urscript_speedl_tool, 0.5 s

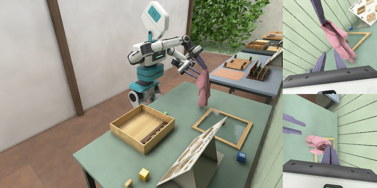R 469 437 1183, 61 74 -27, 47 -62 -63, 3. L 466 547 1307, 62 22 -75, -71 57 -42, 34. Base. Camera 801, -1 48 88, 100 3 0

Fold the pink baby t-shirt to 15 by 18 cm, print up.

speedl(in_tool([0.000, 0.000, 0.000, 0.00, 0.00, 0.00]), a=5) # right
rq_move(253) # right
speedl(in_tool([0.016, 0.056, 0.029, 0.22, -0.20, -0.64]), a=5) # left
rq_move(187) # left
set_base([0.000, 0.000, 0.000])
